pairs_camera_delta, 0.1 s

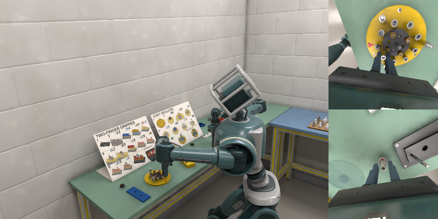R 381 221 1893, 7 95 31, 86 -21 46, 28. L 5 379 1508, 5 95 31, -46 -25 85, 13. Base. Camera 861, -6 -95 -31

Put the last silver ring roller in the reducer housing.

R: position x=+0 y=+0 z=+0 grip=-28 | L: position x=+0 y=+1 z=+0 grip=+15 | base forward=+0 left=+0 turn_left=+0.0
